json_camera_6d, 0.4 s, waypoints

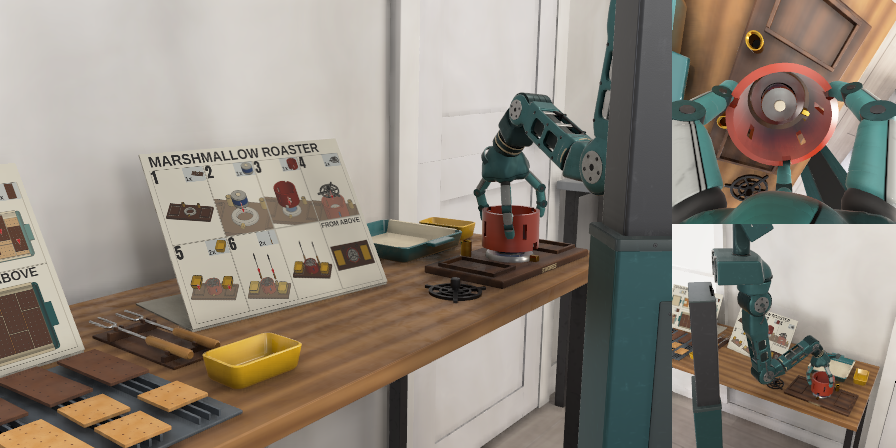R 359 -11 1624, 18 91 37, 70 14 -70, 110, tips 0 -64 153, 54 31 153, -56 32 153. Base. Camera 408, 0 -98 -20
{"arm": {"position": [0.359, -0.011, 1.624], "rotation": [0.687, -0.386, 0.616, 0.703, 0.138, -0.698], "gripper": 0.110, "thumb": [0.000, -0.064, 0.153], "index": [0.054, 0.031, 0.153], "middle": [-0.056, 0.032, 0.153]}, "base": [0.000, 0.000, 0.000]}

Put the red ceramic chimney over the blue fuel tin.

{"arm": {"position": [0.358, -0.007, 1.624], "rotation": [0.684, -0.391, 0.616, 0.706, 0.141, -0.694], "gripper": 0.095, "thumb": [0.000, -0.042, 0.152], "index": [0.019, 0.012, 0.147], "middle": [-0.021, 0.013, 0.148]}, "base": [0.000, 0.000, -0.001]}
